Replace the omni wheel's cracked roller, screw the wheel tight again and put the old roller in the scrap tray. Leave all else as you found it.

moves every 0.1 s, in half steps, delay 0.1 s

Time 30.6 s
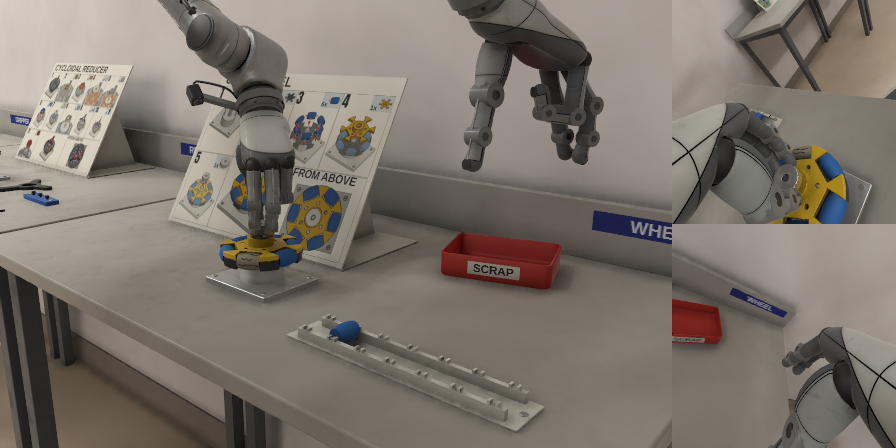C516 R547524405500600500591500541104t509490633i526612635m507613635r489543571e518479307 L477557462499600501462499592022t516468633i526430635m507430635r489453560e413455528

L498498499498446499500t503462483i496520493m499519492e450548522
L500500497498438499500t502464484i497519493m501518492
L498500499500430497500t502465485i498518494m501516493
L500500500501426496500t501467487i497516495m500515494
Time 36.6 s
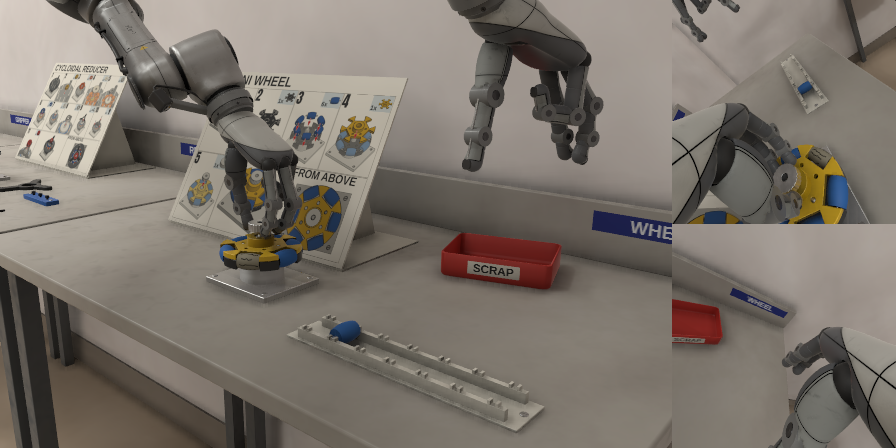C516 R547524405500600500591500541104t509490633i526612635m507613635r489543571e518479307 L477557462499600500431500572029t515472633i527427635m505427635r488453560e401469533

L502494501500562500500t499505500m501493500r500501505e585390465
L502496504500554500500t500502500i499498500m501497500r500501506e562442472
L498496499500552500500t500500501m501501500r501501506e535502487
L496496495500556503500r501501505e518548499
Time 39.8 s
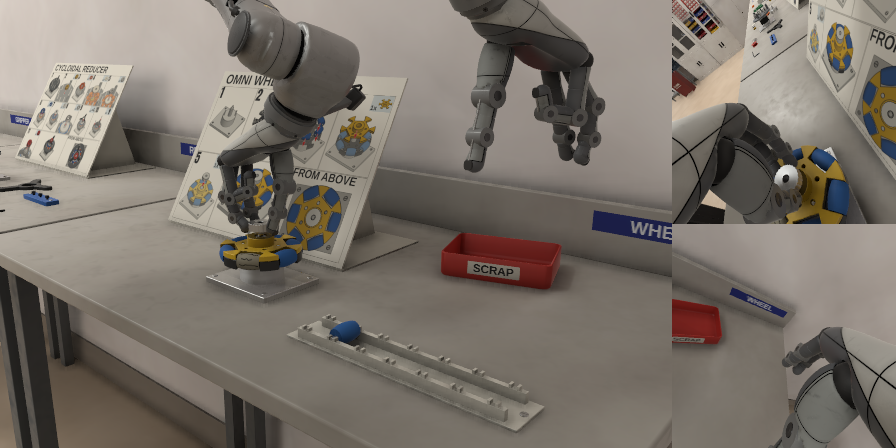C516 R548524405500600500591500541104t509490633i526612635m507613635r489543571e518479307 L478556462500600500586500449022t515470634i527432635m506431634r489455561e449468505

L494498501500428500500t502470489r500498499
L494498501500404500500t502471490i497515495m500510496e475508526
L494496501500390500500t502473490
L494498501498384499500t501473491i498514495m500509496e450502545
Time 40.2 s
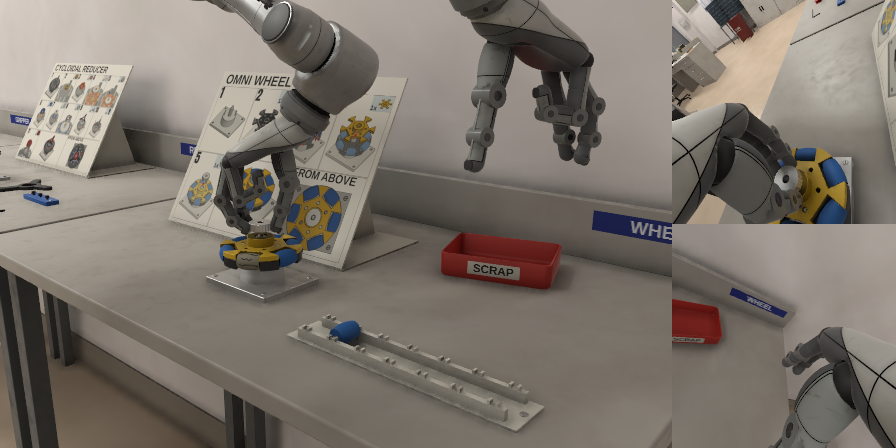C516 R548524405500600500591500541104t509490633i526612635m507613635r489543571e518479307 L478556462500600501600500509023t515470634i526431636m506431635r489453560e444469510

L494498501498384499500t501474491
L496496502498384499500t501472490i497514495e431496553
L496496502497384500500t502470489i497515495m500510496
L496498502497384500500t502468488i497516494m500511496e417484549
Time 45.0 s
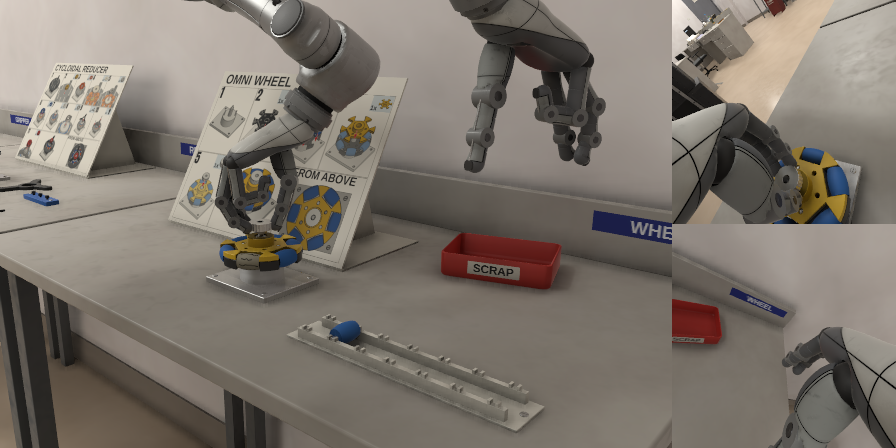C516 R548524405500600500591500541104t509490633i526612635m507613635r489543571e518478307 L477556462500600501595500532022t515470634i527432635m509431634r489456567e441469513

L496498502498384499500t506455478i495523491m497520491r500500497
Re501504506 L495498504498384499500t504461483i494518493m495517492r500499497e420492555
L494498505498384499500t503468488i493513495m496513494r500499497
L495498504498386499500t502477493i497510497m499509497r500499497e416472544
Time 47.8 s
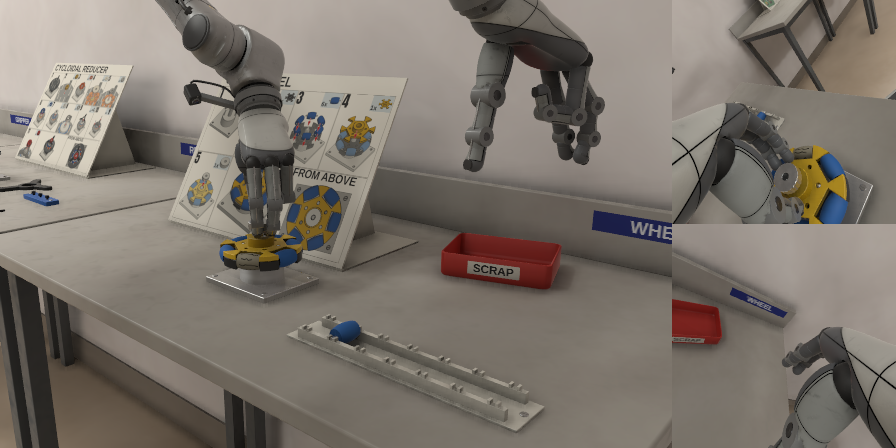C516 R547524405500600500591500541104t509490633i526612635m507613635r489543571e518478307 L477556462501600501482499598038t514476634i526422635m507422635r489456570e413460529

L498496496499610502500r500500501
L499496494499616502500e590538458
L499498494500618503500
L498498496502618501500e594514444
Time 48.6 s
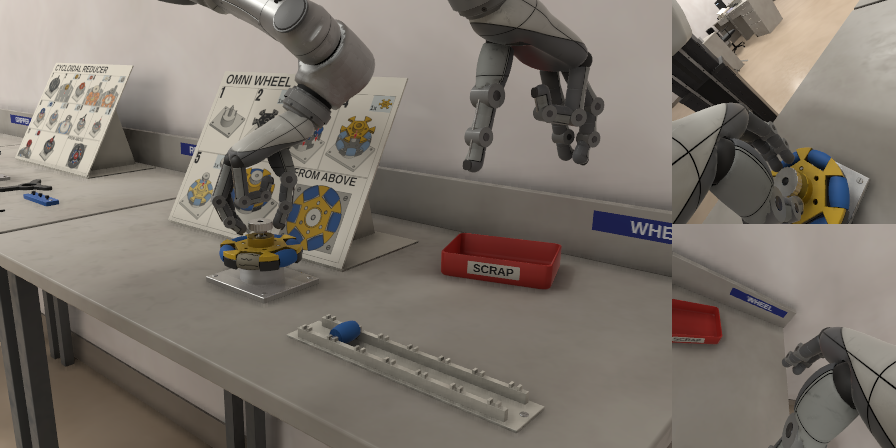C516 R547524405500600500591500541104t509490633i526612635m507613635r489543571e518479307 L477556462500600499599500512037t514476634i526423635m507423635r489456571e442469511

L498498499503608500500t500497500i500503500m500503500e547488455
L497498498503590500500t501494500i500506500m500506500
L498496499503562500500t501496500i500506500m500504500
L497498500503532500500t500501500i500504500m500504500
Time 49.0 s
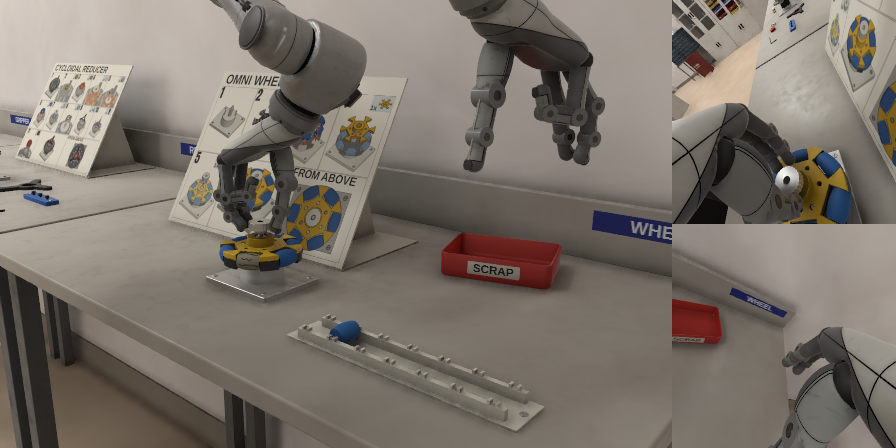C516 R548524405500600500591500541104t509490633i526612635m507613635r489543571e518479307 L477556462500600499587500451029t515473634i526428635m507428635r489456571e448467505

L497500500502514501500i500504500m500504500
Lt501489498i499504499m500504499
Lt503468490i498513496m499512495r500500497
Lt506452477i497522491m499520489
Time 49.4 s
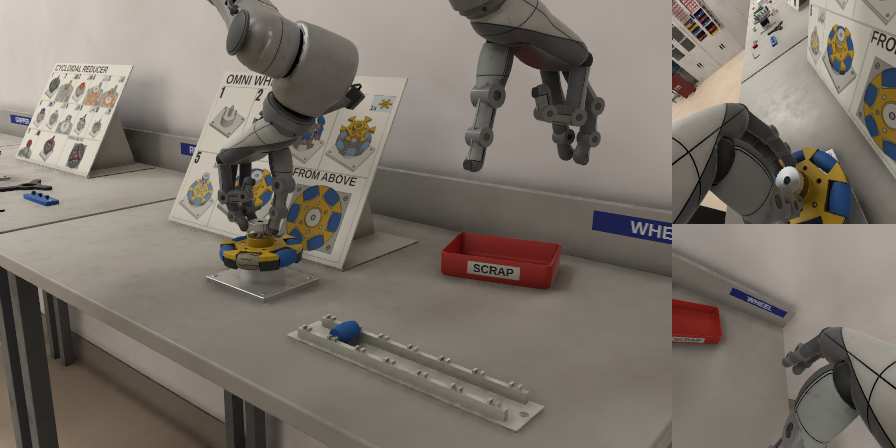C516 R548524405500600500591500541104t509490633i526612635m507613635r489543571e518479307 L477556462499600500584500446024t515471634i525431635m507431634r489456570e449467504

Lt507449473i496525489m499523488r500500497
L496498502501484498500t507450473i496527489m498524488r500500497
L498496503501458498500t507450473r500500497
L501498506500430500500t506453476i495523491m493523489r500500497
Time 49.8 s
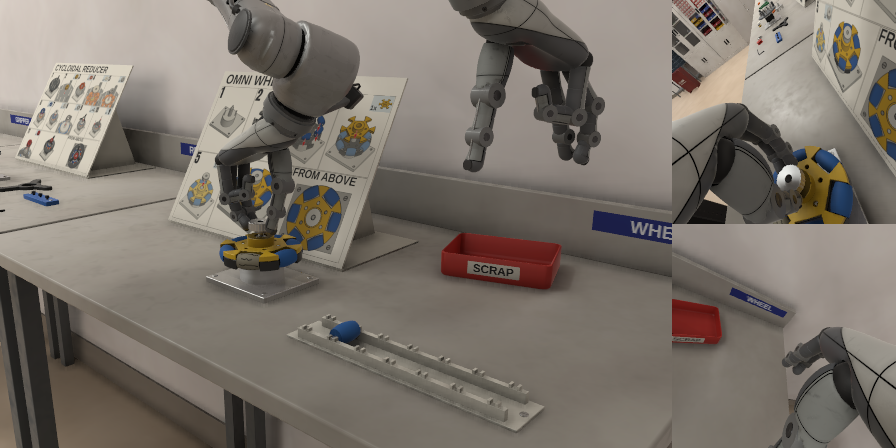C516 R547524405500600500591500541104t509490633i526612635m507613635r489543571e518479307 L477556461500600501590500457020t515470634i533436634m513431634r489456566e449468505

L501498506498410499500t505458480i489513494m493519491r500499497e476504524
L498498506498400499500t505465486i490510496m494516493r500499497
L496498502500396500500t504474491i495510496m497512495r500499497
L496498502500394500500t503482495i498508498m500508497r500499497e451504543
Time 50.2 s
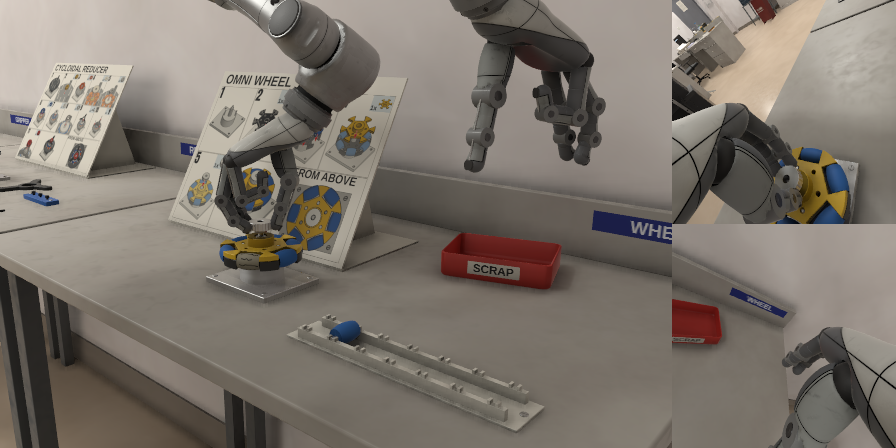C516 R548524405500600500591500541104t509490633i526612635m507613635r489543571e518479307 L478556462500600501597500523022t515470634i526432635m506431635r489455562e442469512

L496498502498394499500t503482495
L496498502498394499500t503478493i498510497m501510496r500499499e432494549
L496498502498394499500t504471489i497514495m500514494
L496498502498402499500t505463485i496518494m500518492e430488542
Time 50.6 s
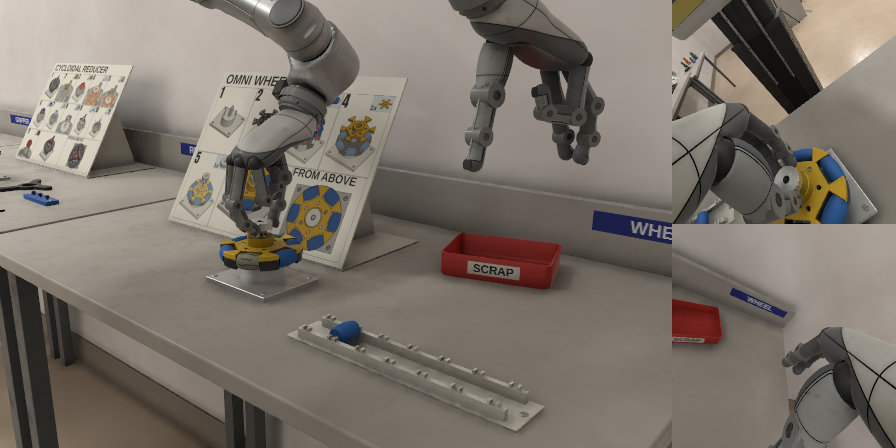C516 R547524405500600500591500541104t509490633i526612635m507613635r489543571e518478307 L477556462499600501555499584023t515470634i526432635m506431635r489454560e429467521

L496498502497416498500t506459481i496520492m499520490
L496498502497440498500t502478493i498510497m500510496
L497498500498468499500t500501500i501500500m500500501
L497498500500502500500m501499500e504502498
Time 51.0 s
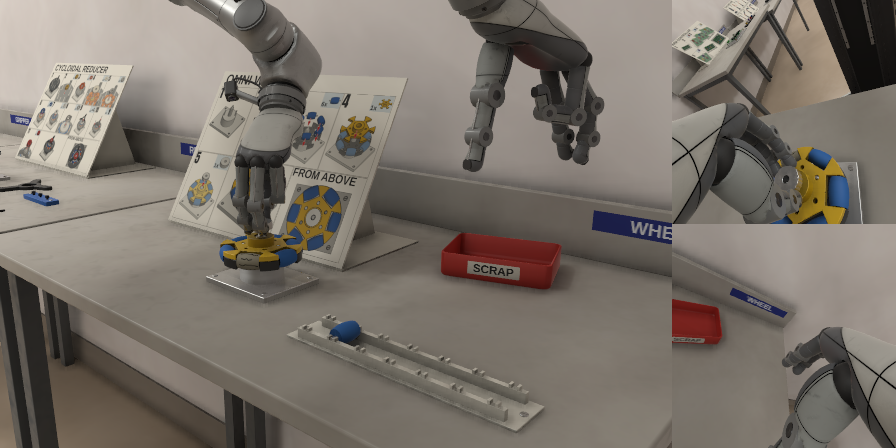C516 R547524405500600500591500541104t509490633i526612635m507613635r489543571e518479307 L477556462500600500514500599023t515470634i526431635m506430635r489454560e419464527

L497500500500538500500t500501500i500499500e532508484
L497500500500568500500t500501500m500500499
L498498499500588500500t500501500i500499500m500500499
L498498499500600500500t499505500i500495500m500496500e578520454
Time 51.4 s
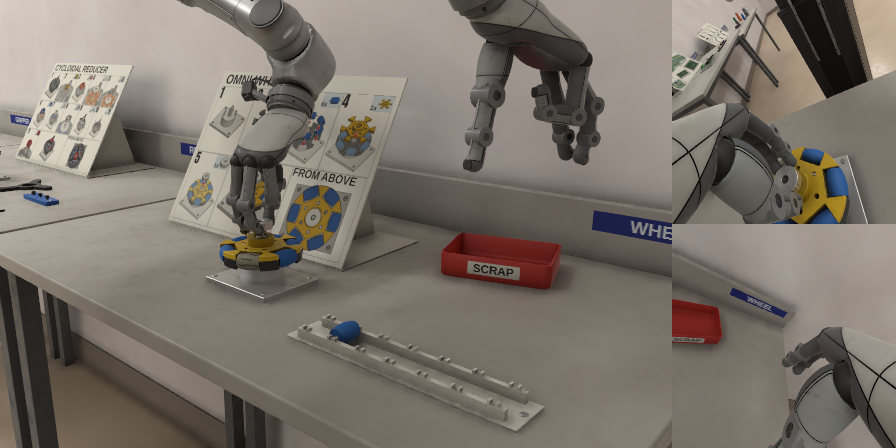C516 R548524405500600500591500541104t509490633i526612635m507613635r489543571e518479307 L477556462500600500553500585028t515472634i527429635m506428635r489454560e427467522

L498498499500604500500t499505500i499493500m500495500r500502505
L498498499503604500500i499495500m500495500r500501506e575506449
L500498497503604500500t500501500m500498500r500501506
L500498497503604500500t500499500r500501506e559498450
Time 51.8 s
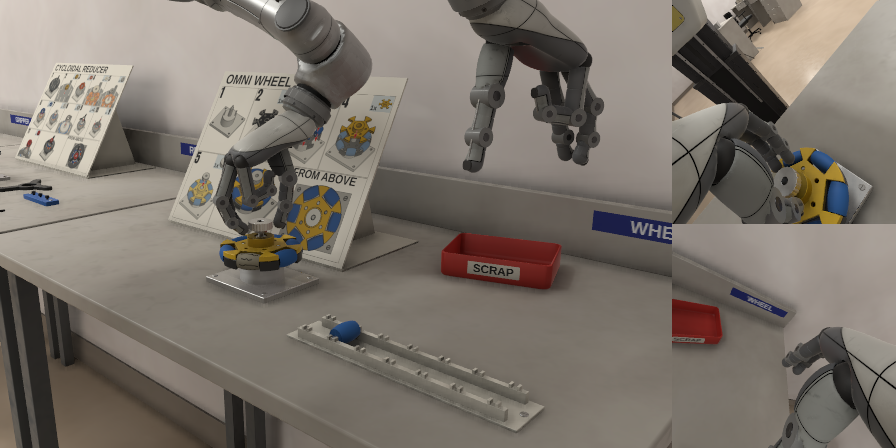C516 R547524405500600500591500541104t509490633i526612635m507613635r489543571e518478307 L477556462500600499597500526038t514477634i526423635m506423635r489455566e441469513

L498500499503604500500
L498498499503598500500t501496500i500503500m500503500r500501504
L497498500503584500500t501495500i500504500m500506500e530494470
L498498499503560500500i500505500m500504500r500500501
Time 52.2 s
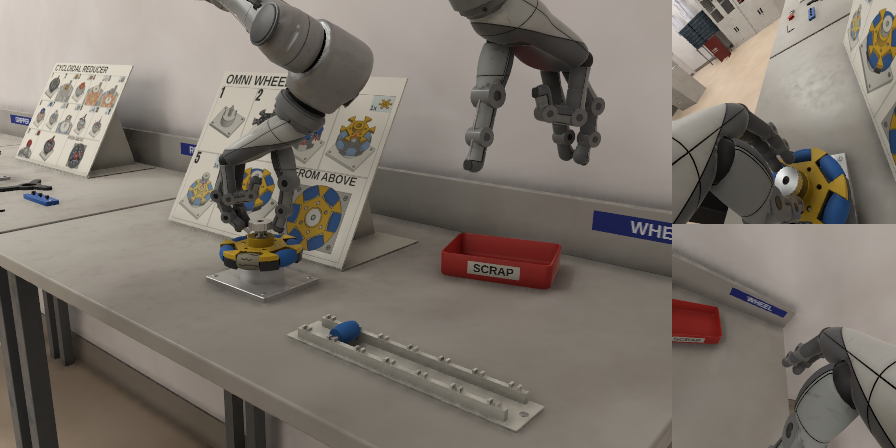C516 R548524405500600500591500541104t509490633i526612635m507613635r489543571e518478307 L477556462500600499591500458032t515473634i526426635m506426635r489457571e448468506

L497498500503530500500t500499500i500505500m500504500
L496498499501496498500t500501500i500505500m500504500
L497498500501462498500m500504500
L497498500500432500500t501485496i499505498m500505498r500500499
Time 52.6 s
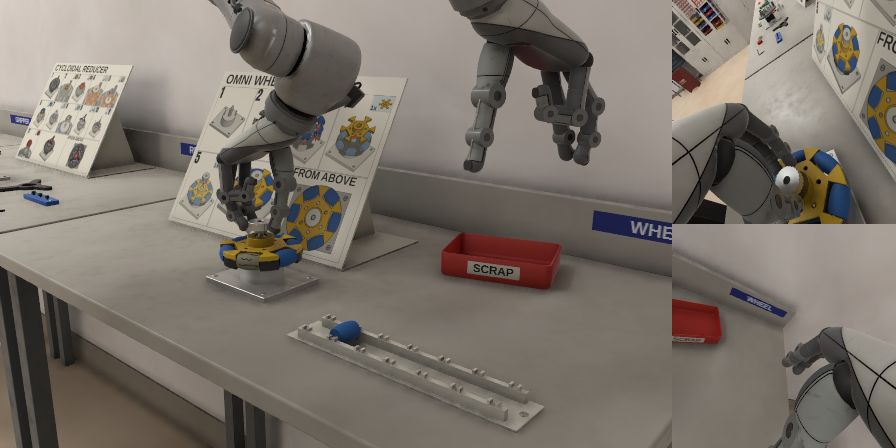C516 R548524405500600500591500541104t509490633i526612635m507613635r489543571e518478307 L477556462500600501590500457028t514474634i526431635m506430635r489457572e448467505

L497498500500412500500t504465487i497515494m500514493r500500497
L497498500498404499500t507450475i496524490m499522488e468506531
L497498500498400499500t507450474i496524490m499522488r500500497
L497496500498398499500t507450474i496526489m499523488r500500497e453500542
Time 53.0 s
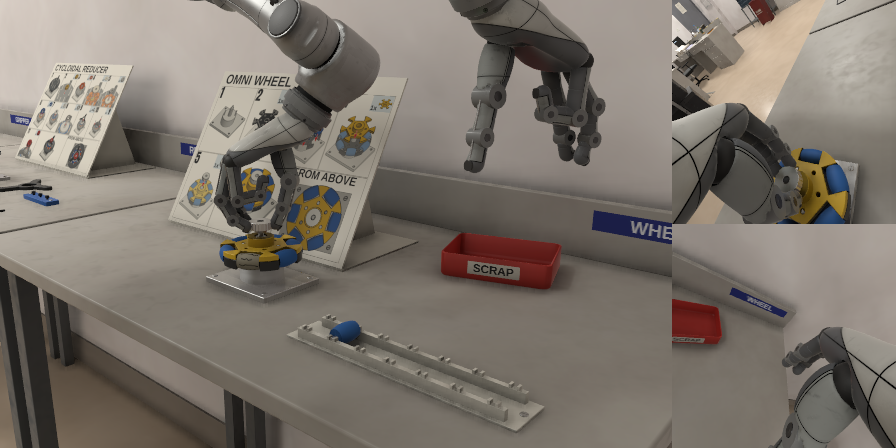C516 R548524405500600500591500541104t509490633i526612635m507613635r489543571e518479307 L477556462500600501598500522022t515469633i525431635m506431634r489457568e442469512

L497496500498400499500t506451474r500500497
L497496500498400499500t506452475m500522489r500500497e440494545
L498498499498400499500t505455477i503527489m502520490r500499497
L498498499498400499500t504457479i503526490m503519491r500499497
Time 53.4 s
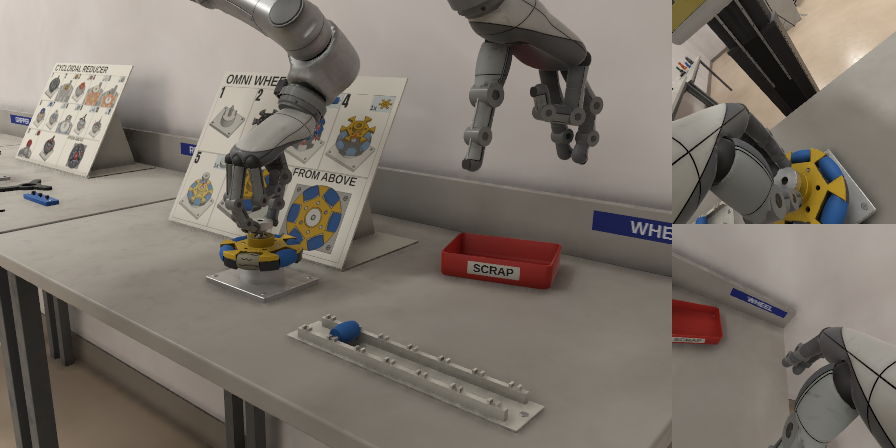C516 R547524405500600500591500541104t509490633i526612635m507613635r489543571e518478307 L477556462500600501558499581022t515469633i522431635m503432634r489456564e429467521

L497498500498400499500t503459481i500524491m502518492r500499497e427484539
L497496500498400499500t502464485i495517494m501516493
L498498503500400497500t501468488i498516495m500514494r500499498e439456524
L498498503500410497500t500472490i497514495m501513494
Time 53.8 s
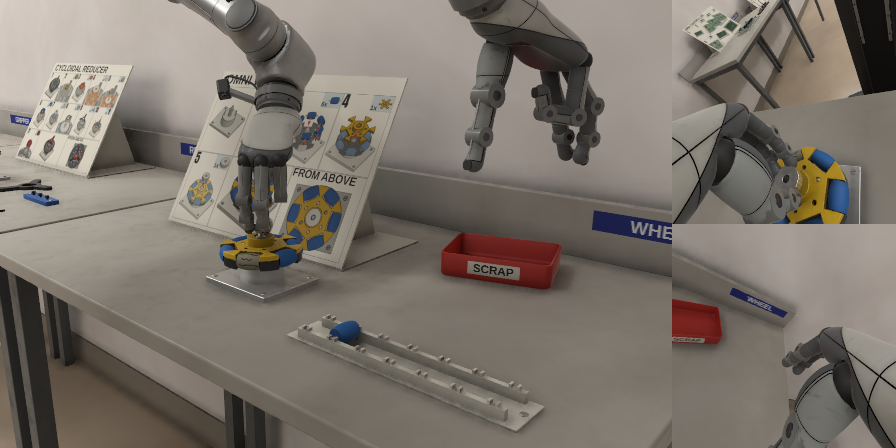C516 R547524405500600500591500541104t509490633i526612635m507613635r489543571e518479307 L477556462499600501489499599021t516468633i527431635m505430635r489455561e415461528

L499496502498428496500t499476492i497513496m501512495r499498499
L497496500498444496500t499479493i496514495m500514494
L496498499500466497500t499479493m500513495
L496498499500486497500t499475491i497516494m500515494
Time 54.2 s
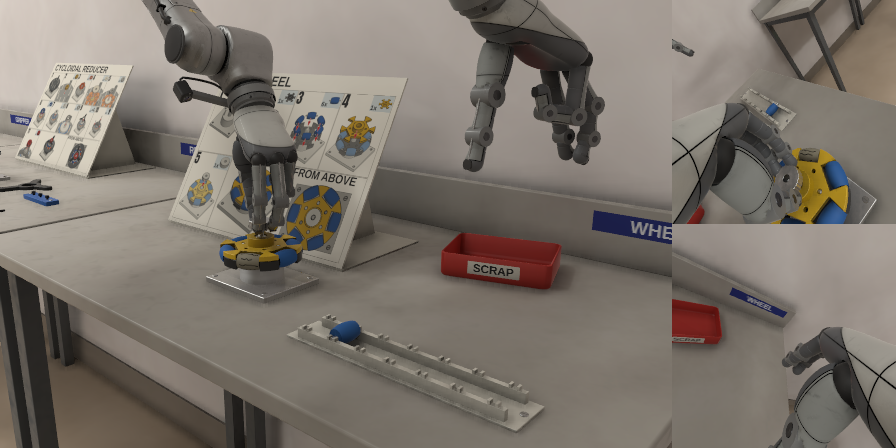C516 R547524405500600500591500541104t509490633i526612635m507613635r489543571e518479307 L477555462499600500449500586022t515469634i526431635m506430635r488453560e409455530

Lt501467487i497518493m500517492
L497500498501500498500t502462483i496521492m500520491
Lt502460482i496521492m500521490
Lt502460481
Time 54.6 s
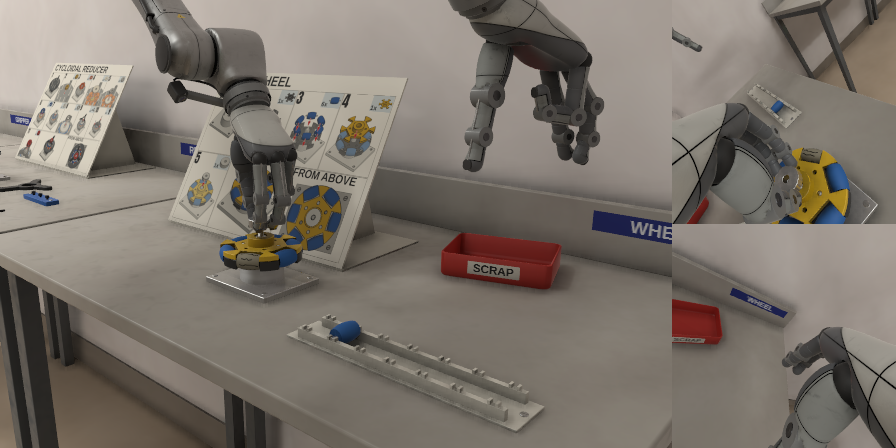C516 R547524405500600500591500541104t509490633i526612635m507613635r489543571e518479307 L477555462500600500448500585022t515469634i527432635m507430635r488453560e408456530

Lt502460482m499520491
Lt501463484i495519493m498519492
Lt501467487i495517494m498516493
L498502496t500470488i496516494
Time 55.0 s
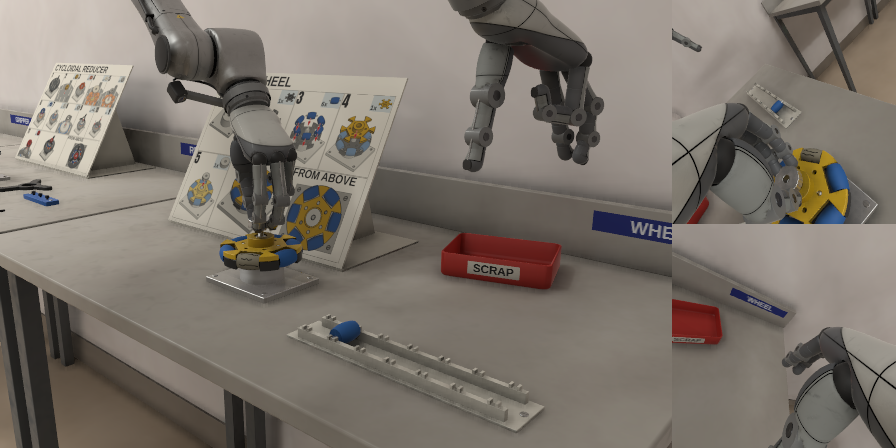C516 R547524405500600500591500541104t509490633i526612635m507613635r489543571e518479307 L477555462500600500448500585022t515469634i526431635m506430635r488453560e408456530

Lt500472489m500515493
Lt499473490i497516495m501514494
L498498499t499473490i497515495
Lt499471489i497516494m500515494
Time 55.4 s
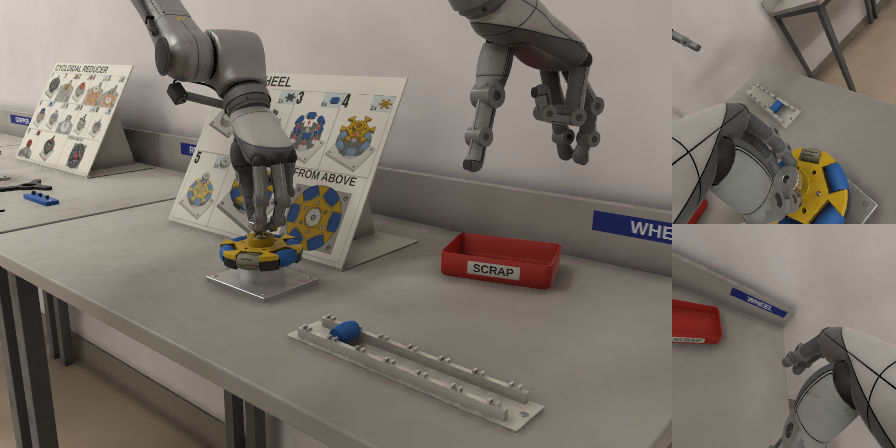C516 R547524405500600500591500541104t509490633i526612635m507613635r489543571e518479307 L477555462500600500448500585022t515469634i526431635m506430635r488453560e409457530

Lt499485495i498508497m500508497
Lt500501500i499500500m499500500
Li500499500
Lm500499500
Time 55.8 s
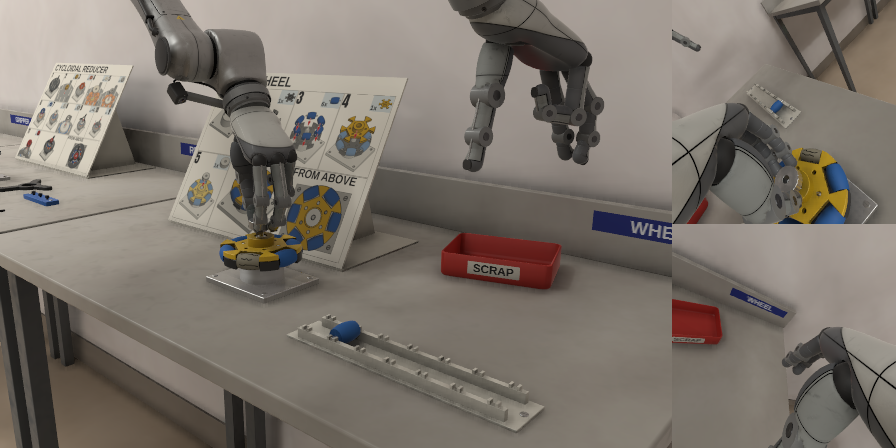C516 R547524405500600500591500541104t509490633i526612635m507613635r489543571e518479307 L477555462500600500448500586025t515471634i526430635m505429635r488453560e409457530

Lt500500499i500499500
Lt500501500m500499500
Lt499504500i500495500m500495500
Lt499505501i499493500m501493500r500502505
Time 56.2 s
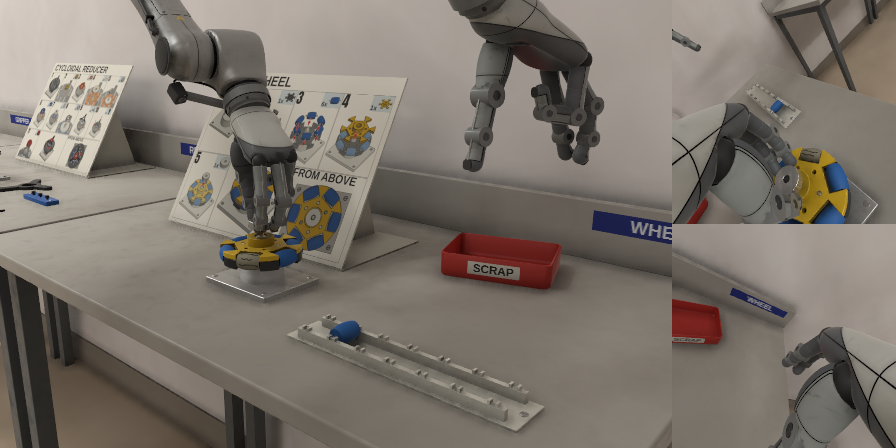C516 R547524405500600500591500541104t509490633i526612635m507613635r489543571e518479307 L477555462500600500448500585029t515473633i527428635m505427635r488453560e409457530

Li499495500m501495500r500501505
Lt500501500m501499500r500501506
L498500499500512500500r501501505e518490493
L498500499500532500500r501501505e529492489
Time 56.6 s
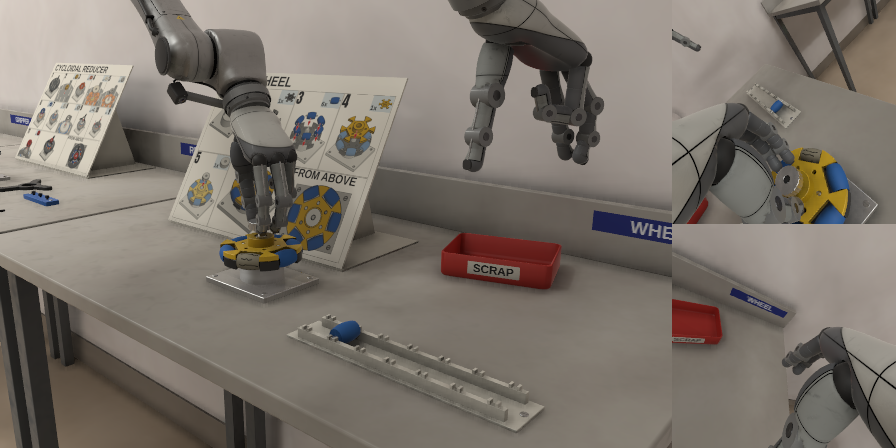C516 R547524405500600500591500541104t509490633i526612635m507613635r489543571e518479307 L477556462500600500451500587037t514476634i526423635m507423635r489455567e409456530

L498500499500552500500r500501504e529514492
L498498496502576501500r500501502e529552495
L496496495500596503500
L498498496499608502500
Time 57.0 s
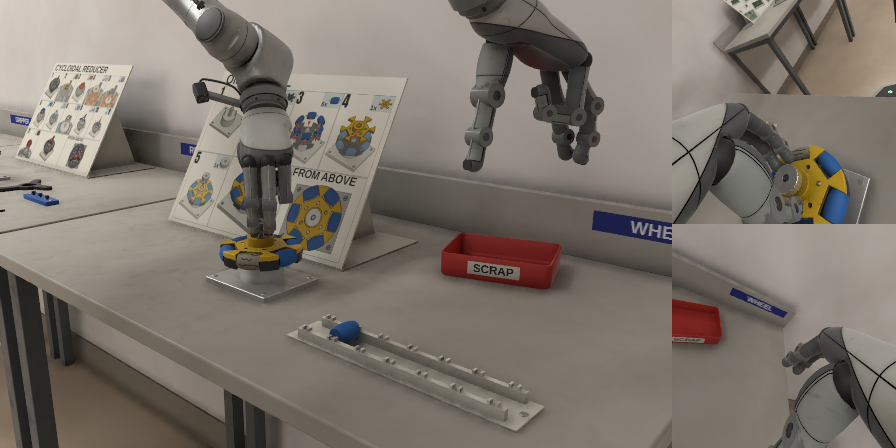C516 R547524405500600500591500541104t509490633i526612635m507613635r489543571e518479307 L477556462500600501499499600037t514476634i526423635m507423635r489456571e416463528

L500498497499610502500e585542462
L500500497500610503500
L500498497502610501500e589518447
L498498496502608501500
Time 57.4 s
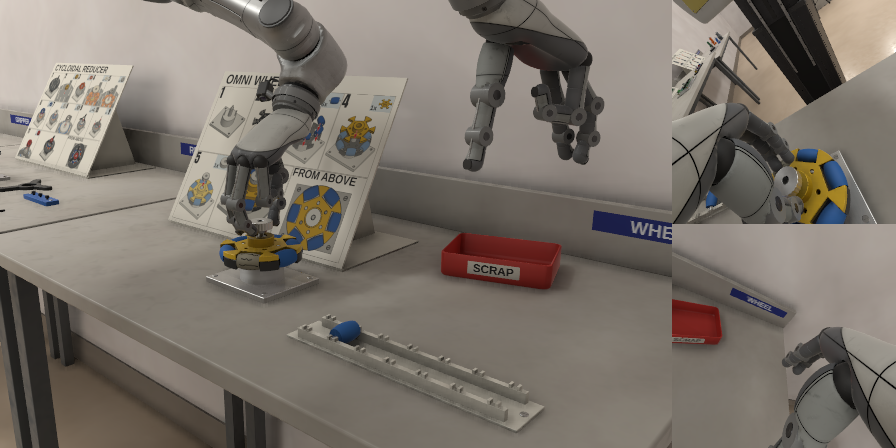C516 R547524405500600500591500541104t509490633i526612635m507613635r489543571e518479307 L477556462501600499571500571037t514476634i526423635m507423635r489457571e431470520

L498498499504606501500i500502500m500502500e576504445
L500500500504594501500t501496500i500505500m500505500
L500500500504576501500t501493501i500505500
L497500500502546501500t501492501i500505500m500505500
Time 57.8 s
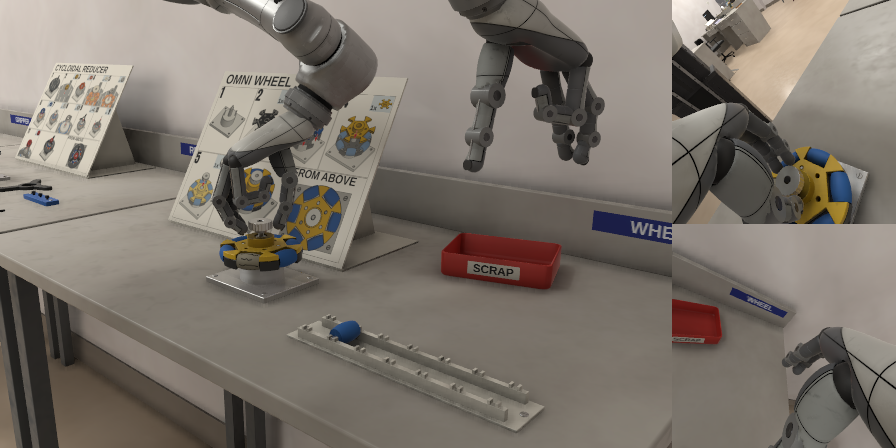C516 R548524405500600500591500541104t509490633i526612635m507613635r489543571e518479307 L477556461500600499599500512030t515473634i526427635m507427635r489457571e443470511

L497498500503516500500t500502500i500505500m500505500
L498498503503478500500t500494498i500502499m500502499e496496505
L498498503503446500500t503474491i498511496m500510495r500500498
L499498502500416500500t506455480i497519493m499517491r500500497
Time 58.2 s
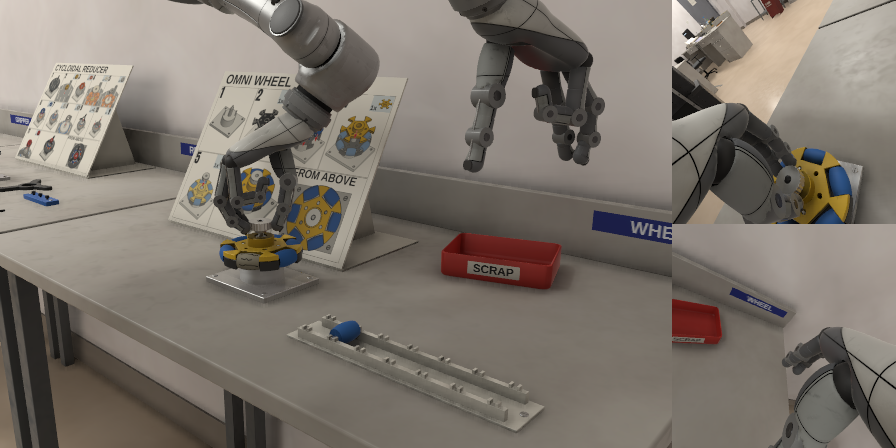C516 R547524405500600500591500541104t509490633i526612635m507613635r489543571e518479307 L477556461500600500598500522024t515471634i526430635m507431634r489457571e442470512

L496498502500400500500t507449473i497525490m499522489r500500497e445500546
L495498504498392499500t507450473i497525490r500500497
L493498502498390499500t507450472i495526489m498522489r500500497e425490551
L492498504498390499500t507452474i494524490m497521490r500500497
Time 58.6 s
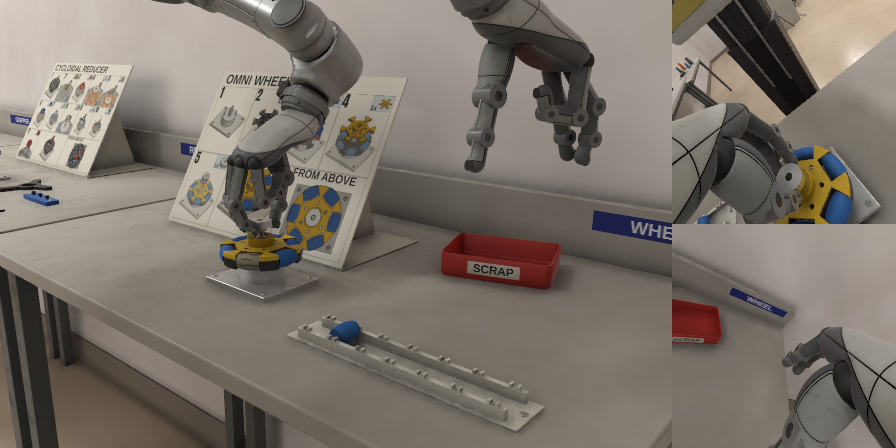C516 R548524405500600500591500541104t509490633i526612635m507613635r489543571e518479307 L478556461500600501557499582020t515469634i526430635m505434633r489456566e429469521

L490496503498390499500t506456478i496523491m500515493r500499497e423478541
L493496500498390499500t505459481m504510496r500499497e426468534
L492498501500392500500t504463484i497520493m502509496r500499497
L492498501498408499500t503468487i496517494m502508497r500499497
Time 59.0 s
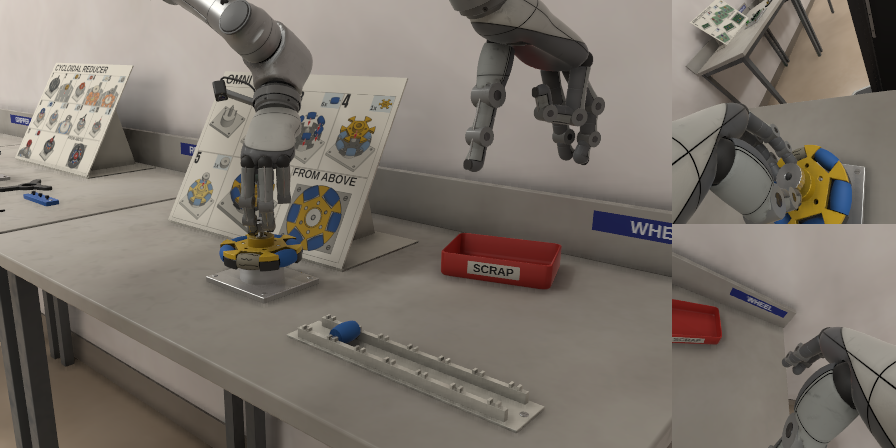C516 R548524405500600500591500541104t509490633i526612635m507613635r489543571e518478307 L478556462499600502482498598020t516468633i527429635m505434633r489455562e414461529

L491496498497428498500t502474490i496515495m501507497
L491496495497454498500t501477493i496514496m501506498r500499499e474494508
L490496493497478498500t501476492i497517495m501508497r500499499
Lt502470489i497520493m501511496
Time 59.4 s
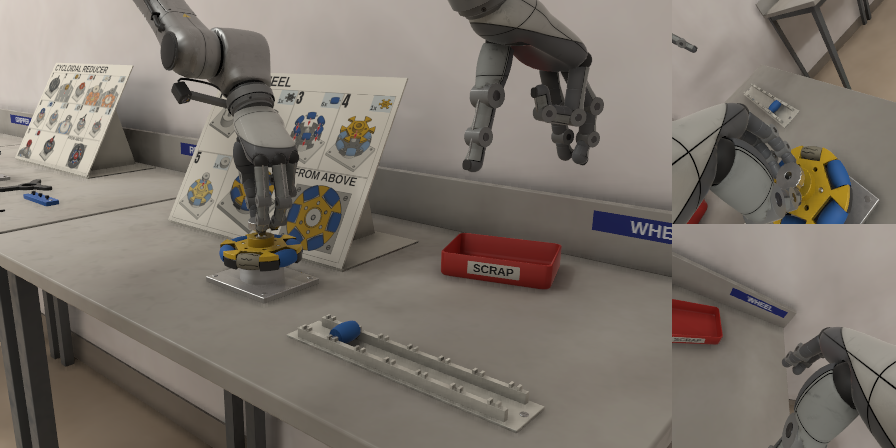C516 R547524405500600500591500541104t509490633i526612635m507613635r489543571e518479307 L478555462500600501449499586022t516468634i526428636m506433634r489454560e408459531

L492498494t502470488
Lt502469488i496520493
L498500499500498500500t502469488
Lt502469488
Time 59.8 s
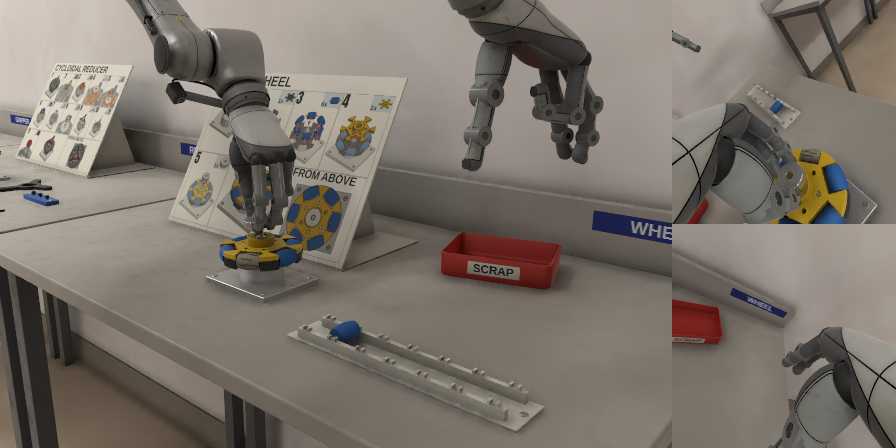C516 R547524405500600500591500541104t509490633i526612635m507613635r489543571e518479307 L477555462500600500448500585021t516468634i526428635m507433634r489454560e407459531

Lt502470488
Rt500503501i500499501m500499500 Lt502470488
Rt501506501i500495501m500495500 L498488499t502470488
Rt501509501i500492501m500492500 L496472499t502469488
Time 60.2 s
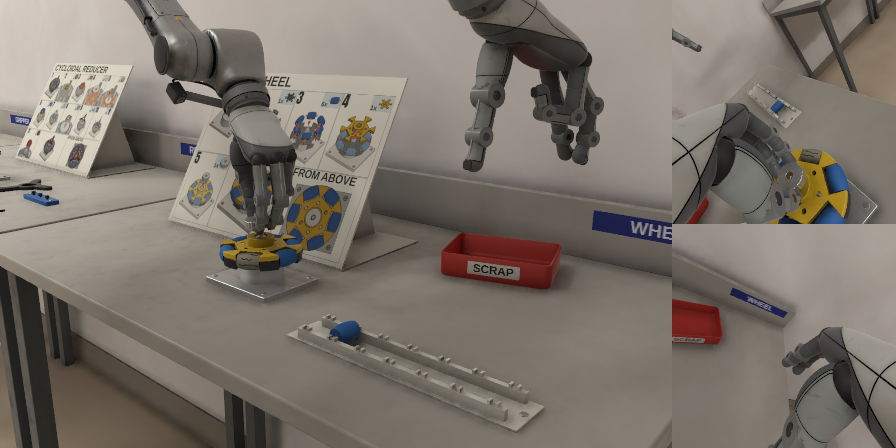C516 R547524405500600500591500541101t509493634i526609636m507611635r489543571e518479307 L477555462500600500448500585021t516468634i526428635m507433634r489454560e407459531

Rt502510500i500491500m500490500 L478470519500496500500t502469488
R496498499t502509499i500497498m500490500 L453480542500488500500t502470488
R479502511500504500500t501509500i500499498m500490500 L430500565500482500500t501470488m500509496
R458508525500508500500t501509500i500497499m500489500 L413516580500478500500t501471488
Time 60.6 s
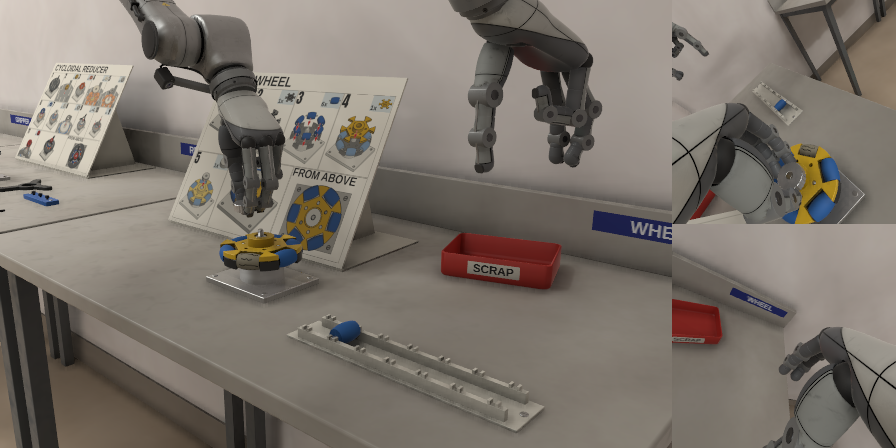C516 R546525406500600500592500540078t511505634i526600636m506598635r489543571e518479308 L469551470500600500441500581021t516468634i526428635m507433634r489454560e393455534

R432516546500516500500t502510500i500493500m500489500 L409524589499476502500t501471489
R411522560500520500500t502510500i500490500m500489500 L409526589499476502500t501471489
R399526569498522499500t502510500i500490500m500489500 L410526587500476500500t501470488e401482491
R395528571498524499500t501509500i500490500m500495500 L408526586502476501500t501470489e407478486
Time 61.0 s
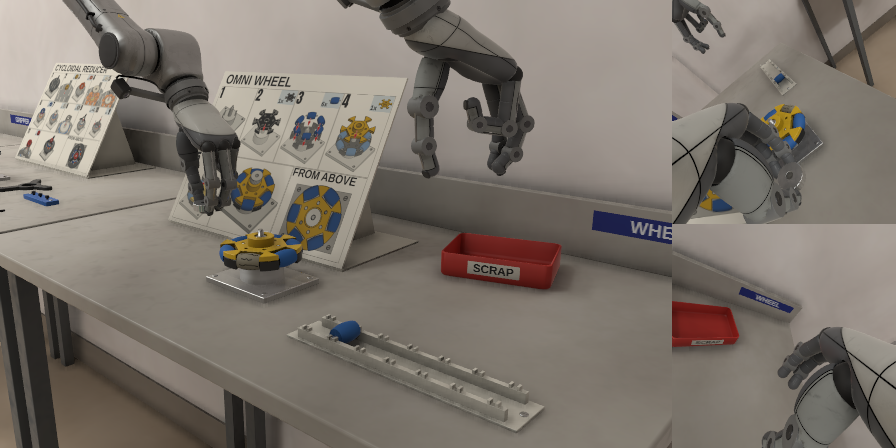C516 R530529417500600500596500528053t513517634i525590636m506584635r489543571e521483324 L451556489500600499428501570021t516468634i526428635m507433634r489454560e369453534

R392528571500524500500t500502500i500489500m500495500e501488632 L411524586502476501500t501471489e419480483
R392528571500524500500t500502500i500495500m500496500e495452640 L415526581502478501500t501471489
R393526569500524500500t500502500i500495500e484432649 L431532566502482501500t501471489m500509497
R393528569499524502500t500508499i500495499m500496499r500500499e467438654 L450542545502486501500t501471489
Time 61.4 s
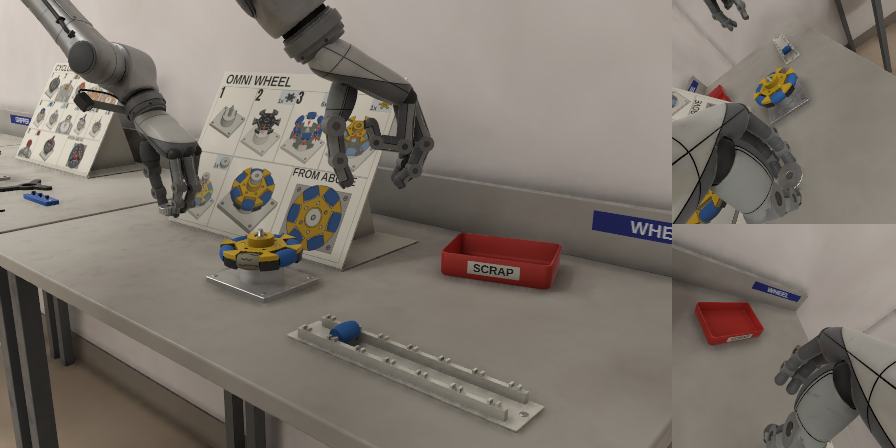C516 R508536433500600501599500510041t514522634i525581636m506578635r489543571e520476352 L434563506501600500418501557021t516468634i526428635m507433634r489454560e353450531

R396526569499524502500t500499500i500498500m501500500r501500500e453438653 L474546523t501471489
R396526569499524502500t500499500i500499500m500501500r500500501e437438651 L490548507t500472489
R397526567500522500500t500498500r500500501e423446643 L498532499t500473490m499508497
R400524564500522500500e415476629 L500512497500500500500t500473490i497519493
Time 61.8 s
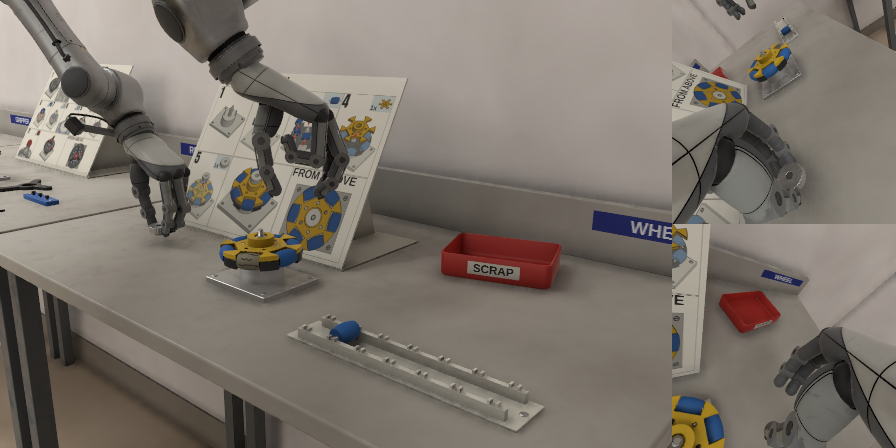C516 R486542448500600500600500493039t514523634i525578636m507578635r489543572e508464384 L430572510500600500416500555021t516468634i526428635m507433634r489454560e356453532

R417518552500518500500e427492598 Lt500473490m500508497
R439514536502514501500e444500566 Lt500473490
R467508517 L500498493t500473490
R486502505 Lt500472490i497520493
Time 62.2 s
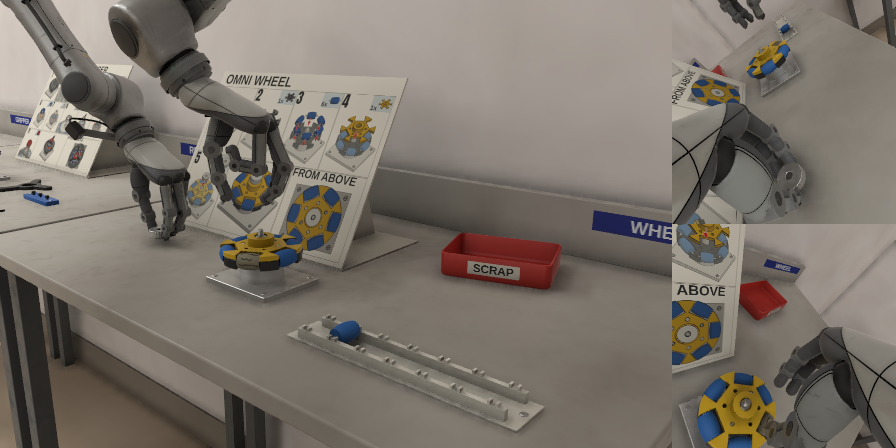C516 R473546457501600500598499482038t514524634i525578636m506578635r489543572e496463399 L430572510500600500416500555021t516468634i526428635m507433634r489454560e356453532

Lt500472490
Lt500472490
R500498497500500500500 Lt500473490i496519493
Lt500473490
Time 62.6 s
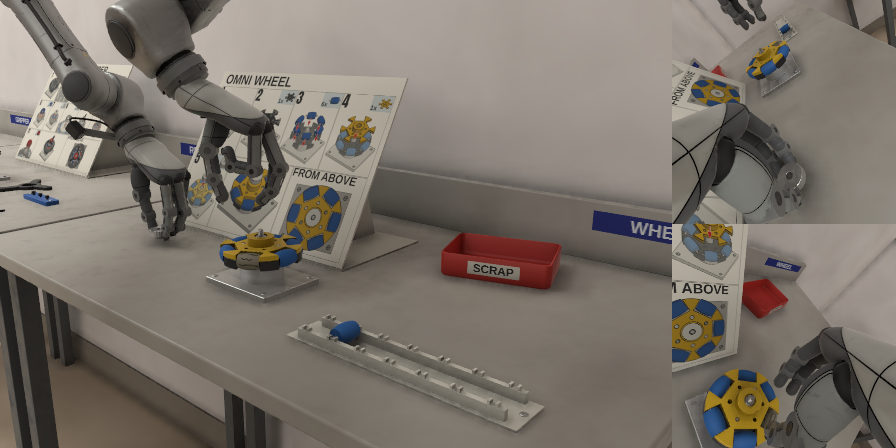C516 R473545457500600500598500483038t514524634i525578636m506578635r489543572e496463399 L430572510500600500416500555021t516468634i526429635m507433634r489454560e356453532

L500498493t500473490m500507497
L502498491t500472489i497520493m500508497
Lt500471489
Lt500470489
